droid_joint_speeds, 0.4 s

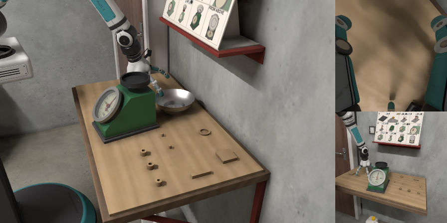R joints 20 37 113 23 17 74, 583 -164 46, 28 1 -96, -41 -90 -13, 158, tips 0 -108 135, 103 -33 135, 63 88 135, -63 88 135, -103 -33 135. Torso joints 730. Base. Camera 55 -1219 604, 45 74 -50, 85 -52 -1

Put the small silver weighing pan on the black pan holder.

[-0.22, -0.13, 0.25, 0.00, -0.16, 0.20, 0.00, 0.000, 0.000, 0.000, 0.000, 0.000, 0.000, 0.000, 0.000, 0.000, 0.000, 0.000, 0.000, 0.000, 0.000, 0.000, 0.000, 0.000, 0.000, 0.000]
